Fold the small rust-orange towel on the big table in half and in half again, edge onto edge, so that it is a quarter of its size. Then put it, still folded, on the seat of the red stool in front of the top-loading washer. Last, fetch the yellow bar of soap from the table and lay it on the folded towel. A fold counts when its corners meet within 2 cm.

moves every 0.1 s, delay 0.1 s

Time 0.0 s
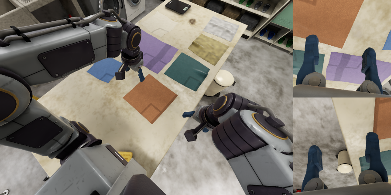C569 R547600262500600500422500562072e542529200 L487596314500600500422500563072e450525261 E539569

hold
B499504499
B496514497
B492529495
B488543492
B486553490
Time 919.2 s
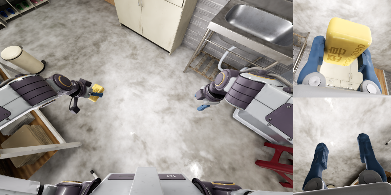C569 R560610285500600500500500400048e570528228 L436616301515594531410500544053e404544233 E500569

B473444457
B476450461
B479457467
B484465473
B488475481
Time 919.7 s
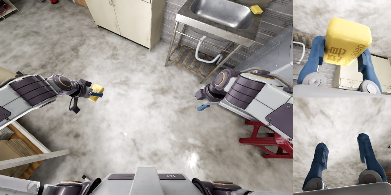C569 R560610285500600500500500400048e570528228 L436616301515594531410500544053e404544233 E500569

B493485489
B498493495
B500492494
B500482488
B499469479
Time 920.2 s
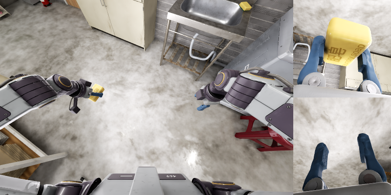C569 R560610285500600500500500400048e571528228 L435616301515594531410499544053e405544233 E500569

B498458471
B498449465
B497441460
B497435456
B496431454
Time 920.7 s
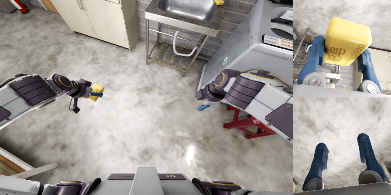C569 R560610285500600500500500400048e566528229 L435616301515594531410500544053e400544231 E500569

B496430453
B496431452
B496434454
B496438457
B497443461
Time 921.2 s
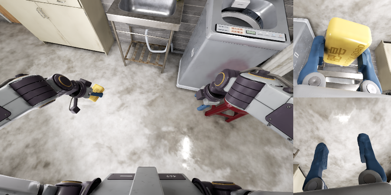C569 R560610285500600500500500400048e570528228 L436616301515594531410500544053e404544233 E500569

B498451466
B499461473
B499472481
B499483488
B500492494
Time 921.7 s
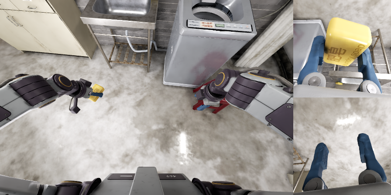C569 R560609285500600500500500400048e570528228 L436616301515594531410500544053e404544233 E500569

B503493495
B507485489
B511472481
B514461473
B517452467
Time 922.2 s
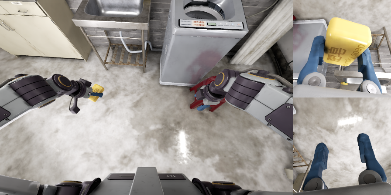C569 R560610285500600500500500400048e570528228 L435616301515594531410500544053e404544233 E500569

B520445462
B522440458
B523436455
B523434454
B523434454
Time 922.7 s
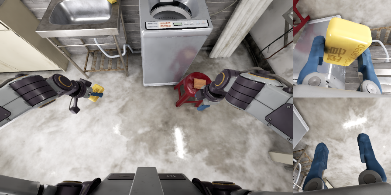C569 R560610285500600500500500400048e570528228 L435616301515594531410500544053e404544233 E500569

B522436455
B521440457
B520445462
B517453467
B514461473
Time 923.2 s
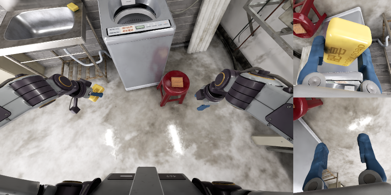C569 R560609285500600500500500400048e570528228 L436616301515594531410500544053e404544233 E500569

B511471479
B507482487
B504492494
B504495495
B510490490
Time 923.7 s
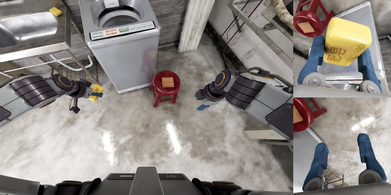C569 R560610285500600500500500400048e570528228 L435616301515594531410500544053e404544233 E500569

B519481482
B527472474
B534464467
B539458461
B543453457
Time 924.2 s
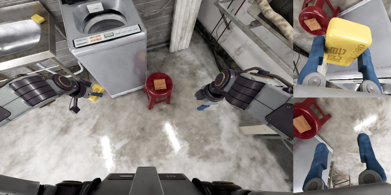C569 R560610285500600500500500400048e568528227 L435616301515594531410500544053e401544229 E500569

B545450455
B547449453
B547449453
B546450453
B543453456
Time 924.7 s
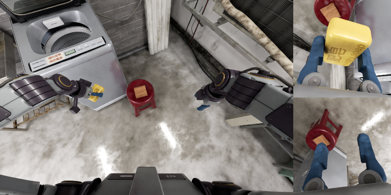C569 R560610285500600500500500400048e567528227 L435616301515594531410500544053e401544229 E500569

B540457460
B535463465
B529469471
B522477478
B514485486
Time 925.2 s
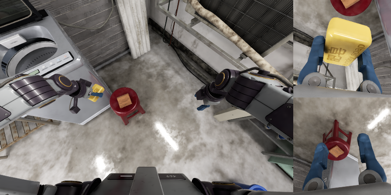C569 R560609285500600500500500400048e570528228 L436616301515594531410500544053e404544233 E500569

B506493494
hold
hold
hold
hold
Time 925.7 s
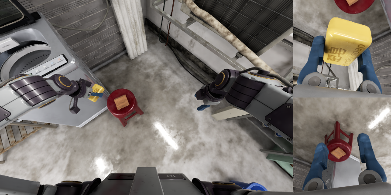C569 R560610285500600500500500400048e570528228 L435616301515594531410500544053e404544233 E500569

hold
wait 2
R500502500 L500501500
R500506500e500506500 L500505500e500506500
R500512500e500512500 L500511500e500512500
R500517500e500518499 L500517500e500518499
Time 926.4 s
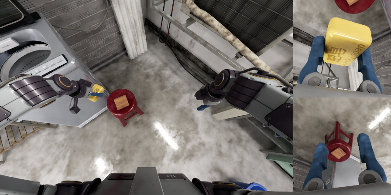C569 R560610285500600500500500400048e570529228 L435616301515594531410500544053e404545233 E500569

R500522500e500523500 L500522500e500523500
R500527500e500526501 L500527500e500526500
R500533500e501528503 L500532500e499529502
R500531500e501528502 L500531500e500528501
R500530500e500528502 L500530500e500528501
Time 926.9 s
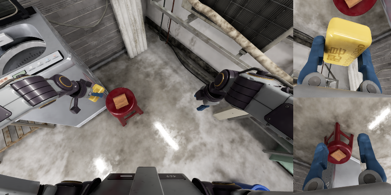C569 R560611285500600500500500400048e570530229 L436617301515594531410500544053e404546234 E500569

R500528500e500527500 L500528500e500527500
R500527500e500527500 L500526500e500527499
R500527500e500527500 L500526500e500527499
R500527500e500527500 L500527500e500527499
R500527500e500527500 L500526500e500527499
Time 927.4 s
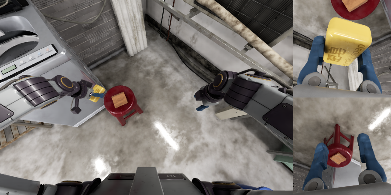C569 R560611285500600500500500400048e570530229 L436618301515594531410500544053e404546234 E500569

R500528500e500527500 L500527500e500527500
R500527500e500527500 L500526500e500527500
R500526500e500527500 L499526500e500527499
R500527500e500527500 L499527500e500527500
R499526500e500527500 L500526500e500527500
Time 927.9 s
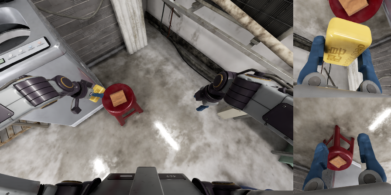C569 R560611285500600500500500400048e570530229 L435618301515594531410500544053e404546234 E500569

R499526500e500527500 L500525500e500527500
R500526501e500527500 L500526500e500527500
R500527501e500527500 L500527500e500527500
R500528500e500527500 L500528500e500527500
R500527500e500527500 L500527500e500527500
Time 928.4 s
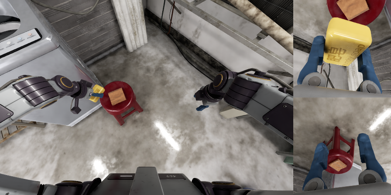C569 R560611285500600500500500400048e570530229 L435618301515594531410500544053e404546234 E500569

R500526500e500527499 L500526500e500526499
R500526500e500527499 L500525500e500527499
R500527500e500527500 L500526500e500527499
R500527500e500527500 L500526500e500527500
R500527500e500527500 L500526500e500527500
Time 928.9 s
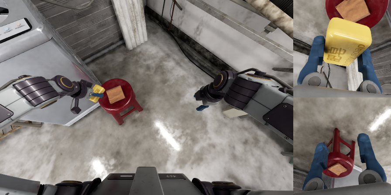C569 R560611285500600500500500400048e570530229 L436618301515594531410500544053e404546234 E500569

R500525500e500527499 L500525500e500526499
R500522500e499526497 L500522500e501525498
R500517500e499522497 L500517500e501521498
R500512500e499515498 L500511500e501515498
hold
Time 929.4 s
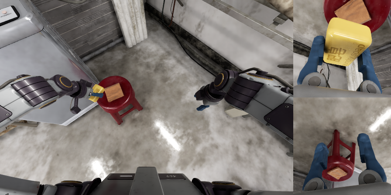C569 R560610285500600500500500400048e570529228 L436616301515594531410500544053e404544233 E500569

hold
hold
L500508505500495500500
L500516511500490500500
L500525517500484500500
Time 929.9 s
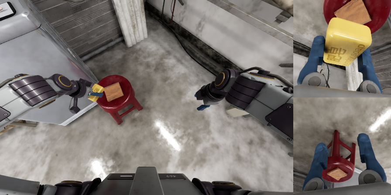C569 R560610285500600500500500400048e570528228 L436617302514594531409500542053e405544235 E500569

L500530521500481500500
L500534523501479500500
L501535524501478500500
L501536524501477500500
L501536525501476500500
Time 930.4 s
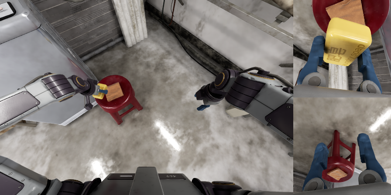C569 R560610285500600500500500400048e570528228 L436630311505594533401500516053e411550247 E500569

L501536525501476500500
L501536525501476500500
L500536524501476500500
L500537524501477500500
L500540525501477500500
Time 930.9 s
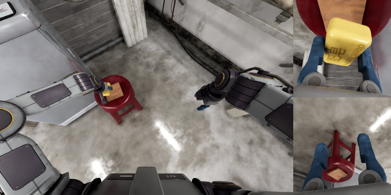C569 R560610285500600500500500400048e570528228 L436645321494594533402500482053e420560260 E500569

L499545526501479500500
L498548524500484500500
L496549521501489500500
L495544516
L495536512501497500500
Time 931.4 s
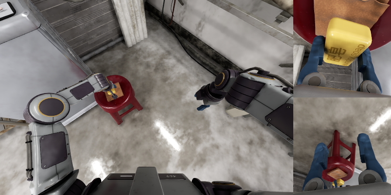C569 R560610285500600500500500400048e570528228 L435664330486594531409500458053e430577269 E500569

L496523507
L498512504
hold
hold
hold
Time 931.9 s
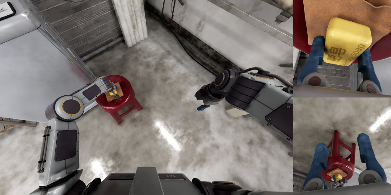C569 R560610285500600500500500400048e570528228 L434672333486594531410500457053e432583270 E500569

hold
L500502500
L500504500
L500506500
L500507500
L500507501
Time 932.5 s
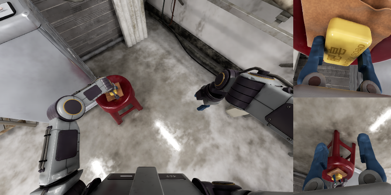C569 R560610285500600500500500400048e570528228 L434673333486594531410500457053e432584270 E500569

L500507501
L500507500
L500507500
L500507500
L500507500
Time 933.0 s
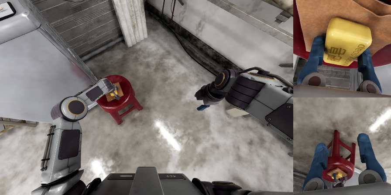C569 R560610285500600500500500400048e570528228 L434676333486594531410500457053e433587270 E500569

L500507500
L500499500
L500499499
hold
hold
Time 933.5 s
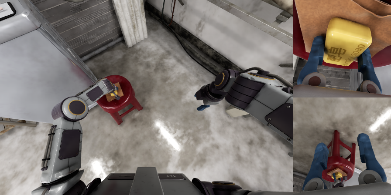C569 R560610285500600500500500400048e570528228 L434676333486594531410500457053e433587270 E500569

hold
hold
L500500500500500500517
hold
hold
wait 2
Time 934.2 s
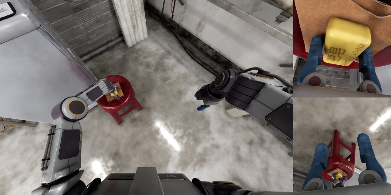C569 R560610285500600500500500400048e570528228 L434676333486594531410500457066e433587270 E500569

hold
L500495498
L503482493500500501500
L506467486
L511455477
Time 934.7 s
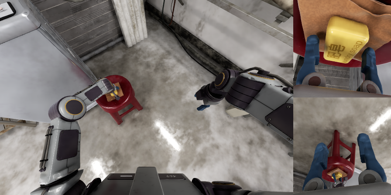C569 R560610285500600500500500400048e570528228 L435670330485594531410500457070e431582270 E500569

L515449468
L519448460
L521450456
L521455456
L519460459
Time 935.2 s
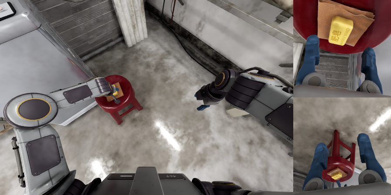C569 R560610285500600500500500400048e570528228 L442652316485594532410500457070e425561262 E500569

L516466466
L512474474
L507484484
hold
hold
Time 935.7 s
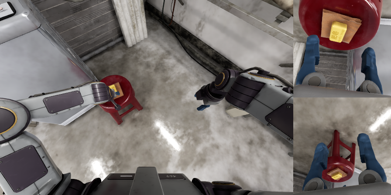C569 R560610285500600500500500400048e570528228 L447642306485594531410500457070e424553257 E500569

hold
hold
hold
hold
L501500500
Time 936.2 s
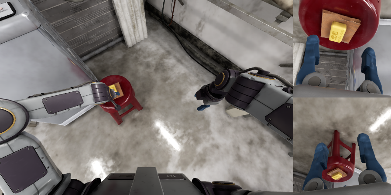C569 R560610285500600500500500400048e570528228 L447642306485594531410500457070e424553257 E500569

hold
hold
L501500500
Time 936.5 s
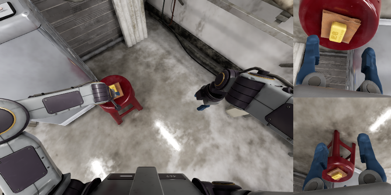C569 R560610285500600500500500400048e570528228 L447641306485594531410500457070e424553257 E500569

hold
hold
hold
hold
hold
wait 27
done
